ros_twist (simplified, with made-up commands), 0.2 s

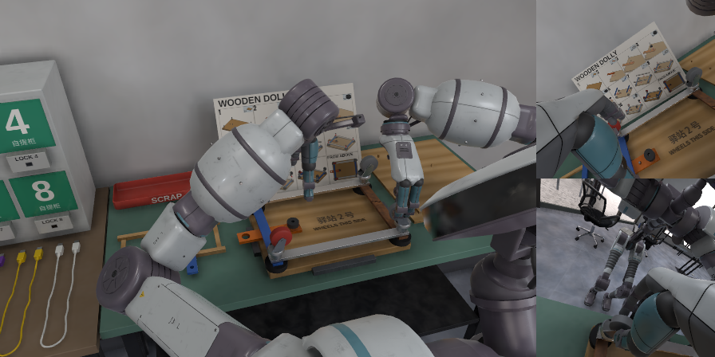R 616 -148 128, 0 0 -100, -96 27 0, 21, tips 23 36 153, 30 78 154, 6 77 155. L 688 85 213, 0 0 -100, -100 0 0, 119, tips 21 14 152, 30 -130 154, 6 -130 154. Base. Camera -89 341 771, 80 -19 -57, -25 -97 -3

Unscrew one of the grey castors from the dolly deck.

right_twist: {linear: {x: 0.000, y: 0.000, z: 0.000}, angular: {x: 0.00, y: 0.00, z: 0.00}}
right_gripper: {position: 0.023}
right_thumb: {thumb_x: 0.001, thumb_y: -0.007, thumb_z: 0.002}
right_index: {index_x: -0.003, index_y: 0.008, index_z: 0.002}
right_middle: {middle_x: 0.000, middle_y: 0.013, middle_z: 0.003}
left_twist: {linear: {x: 0.000, y: 0.000, z: 0.000}, angular: {x: 0.00, y: 0.00, z: 0.00}}
left_gripper: {position: 0.119}
left_thumb: {thumb_x: 0.000, thumb_y: 0.000, thumb_z: 0.000}
left_index: {index_x: 0.000, index_y: 0.000, index_z: 0.000}
left_middle: {middle_x: 0.000, middle_y: 0.000, middle_z: 0.000}
cmd_vel: {linear: {x: 0.000, y: 0.000}, angular: {z: 0.00}}
